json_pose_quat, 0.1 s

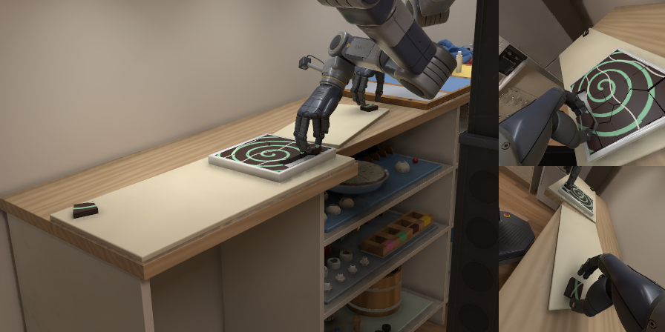R 485 -504 44, 1 1 -100, 24 97 2, 48, tips 15 16 125, 23 78 126, 6 78 125, -10 40 66, -21 39 59. L 344 -37 54, 0 2 -100, 1 -100 -2, 30, tips 15 -23 124, 24 -68 126, 6 -69 125, -10 -43 56, -22 -42 51. Base. Camera -543 1140 532, 64 -69 -34, -74 -67 -4
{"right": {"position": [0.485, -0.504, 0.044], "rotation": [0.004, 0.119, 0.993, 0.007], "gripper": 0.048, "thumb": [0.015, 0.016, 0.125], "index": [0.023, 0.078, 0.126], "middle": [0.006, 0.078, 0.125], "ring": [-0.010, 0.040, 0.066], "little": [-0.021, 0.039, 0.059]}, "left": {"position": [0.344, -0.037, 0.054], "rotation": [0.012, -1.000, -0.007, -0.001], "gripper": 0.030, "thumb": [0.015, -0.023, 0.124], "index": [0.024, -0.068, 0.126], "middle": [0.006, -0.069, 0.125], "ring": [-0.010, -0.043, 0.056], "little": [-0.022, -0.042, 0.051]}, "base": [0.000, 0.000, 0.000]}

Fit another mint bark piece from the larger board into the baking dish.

{"right": {"thumb": [0.015, 0.015, 0.125], "ring": [-0.010, 0.040, 0.067]}, "left": {"position": [0.345, -0.036, 0.051], "gripper": 0.015, "thumb": [0.016, -0.033, 0.123], "index": [0.023, -0.063, 0.125], "middle": [0.006, -0.065, 0.123], "ring": [-0.011, -0.043, 0.056]}}
